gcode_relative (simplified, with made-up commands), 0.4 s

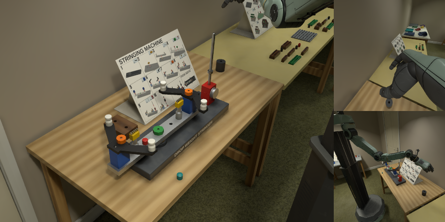R 922 -17 375, 39 42 -82, 74 -68 0, 48, tips 19 10 148, 19 102 150, 8 53 90, -14 49 80. Base. Camera -588 579 895, 79 -16 -59, -19 -98 1

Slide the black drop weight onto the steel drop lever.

G91 G1 X0.1 Y0.0 Z-36.0 A0.0 B0.0 C0.0 S47.6
